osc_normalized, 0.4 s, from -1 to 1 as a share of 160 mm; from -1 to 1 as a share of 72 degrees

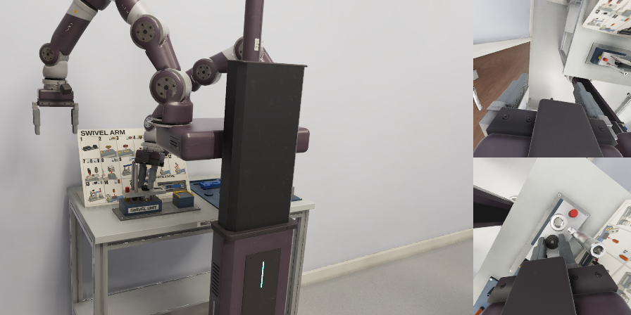R 301 179 97, -21 21 -95, 72 70 0, 27. L 268 475 312, 0 1 -100, 0 -100 -1, 94. Base. Camera -1060 650 551, 83 -51 -23, -51 -86 7

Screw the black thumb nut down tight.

[-0.017, -0.004, 0.001, 0.000, 0.000, -0.653, 0.57, -0.002, -0.002, 0.001, 0.000, 0.000, 0.000, -1.00, 0.000, 0.000, 0.000]
